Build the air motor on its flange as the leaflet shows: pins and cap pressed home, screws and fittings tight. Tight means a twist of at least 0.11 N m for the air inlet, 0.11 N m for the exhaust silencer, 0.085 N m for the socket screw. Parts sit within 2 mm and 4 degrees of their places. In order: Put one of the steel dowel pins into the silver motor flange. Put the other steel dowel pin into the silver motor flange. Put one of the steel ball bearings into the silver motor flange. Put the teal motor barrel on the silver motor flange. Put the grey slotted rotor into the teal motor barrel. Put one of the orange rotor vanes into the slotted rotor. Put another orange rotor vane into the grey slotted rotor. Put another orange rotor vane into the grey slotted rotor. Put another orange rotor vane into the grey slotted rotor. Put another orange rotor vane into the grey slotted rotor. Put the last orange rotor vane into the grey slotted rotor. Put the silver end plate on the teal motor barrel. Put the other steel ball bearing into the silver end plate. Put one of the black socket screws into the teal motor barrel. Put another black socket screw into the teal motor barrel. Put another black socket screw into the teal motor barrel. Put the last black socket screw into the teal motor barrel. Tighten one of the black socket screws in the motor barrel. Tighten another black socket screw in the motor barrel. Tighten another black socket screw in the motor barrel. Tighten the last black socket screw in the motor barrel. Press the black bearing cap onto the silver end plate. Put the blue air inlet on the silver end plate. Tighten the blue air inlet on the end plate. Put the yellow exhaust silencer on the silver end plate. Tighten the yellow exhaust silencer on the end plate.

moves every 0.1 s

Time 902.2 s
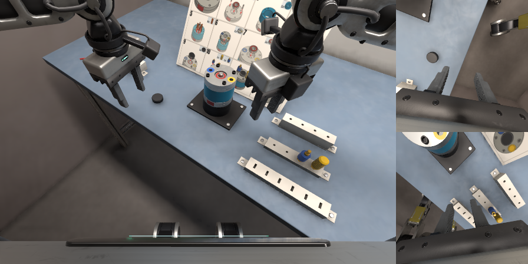C557 R539577310499600500589501545035e608532289 L461583331500600500452499413054e400522293 E500557

R540511482500483499505 L515522539501505500500
R540509482500482500500 L514524537500505499500
R540508483499482500500 L512526534501504499500
R538511485499483499500 L507527525501502500500
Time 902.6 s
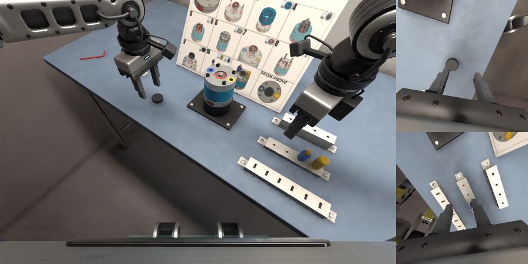C557 R556581302499600500574500567040e621532271 L467594347500600499446500416051e412528301 E500557

R534515486500485500500 L504526516501501500500
R525520489500488500500 L502520509501501500504
R515523494500491500503 L500512504
R507518497500495500500 L500505502
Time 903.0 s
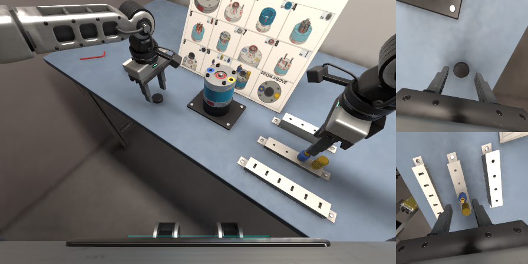C557 R568589298499600500560500580043e627532257 L468603352500600500444500417055e417533303 E500557

R504511498500498500495 L500501501500499500497
R502505499500499499500
L500500500
R499500500500500500500
